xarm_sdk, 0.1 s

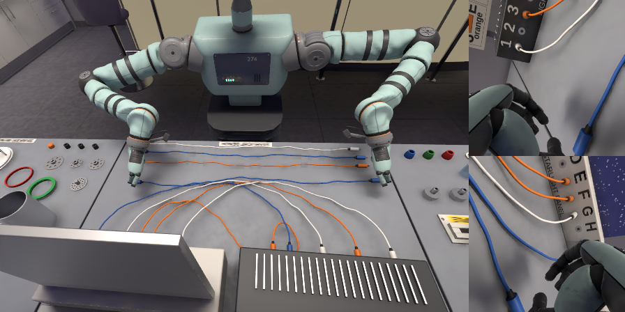R 458 -330 41, 5 -42 -91, 99 12 0, 10, tips 14 23 90, 14 56 92, 5 37 62. L 420 434 40, 2 43 -90, -100 5 1, 11, tips 14 -22 90, 15 -56 91, 5 -37 62. Base. Camera 857 60 634, -65 -10 -75, -8 99 -6
right.set_servo_cartesian([457.6, -329.7, 41.2, 179.9, 24.9, 96.8])
right.set_gripper_position(110)
right.move_thumb(14.5, 23.3, 90.1)
right.move_index(14.3, 56.2, 92.0)
right.move_middle(5.3, 36.6, 62.3)
left.set_servo_cartesian([419.8, 434.1, 40.5, 179.6, 25.3, -93.3])
left.set_gripper_position(120)
left.move_thumb(14.3, -22.4, 90.2)
left.move_index(14.6, -56.2, 91.5)
left.move_middle(5.5, -36.6, 62.0)
base.move(0.0, 0.0, 0.0)

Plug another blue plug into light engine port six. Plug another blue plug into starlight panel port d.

right.set_servo_cartesian([446.1, -341.0, 33.4, 179.9, 25.1, 92.5])
right.set_gripper_position(116)
right.move_thumb(14.3, 23.3, 90.0)
right.move_index(14.2, 56.1, 92.0)
right.move_middle(5.3, 36.7, 62.5)
left.set_servo_cartesian([406.9, 436.9, 34.1, 180.1, 25.3, -88.8])
left.set_gripper_position(124)
left.move_thumb(14.1, -22.2, 90.2)
left.move_index(14.8, -56.1, 91.5)
left.move_middle(5.5, -36.6, 62.1)
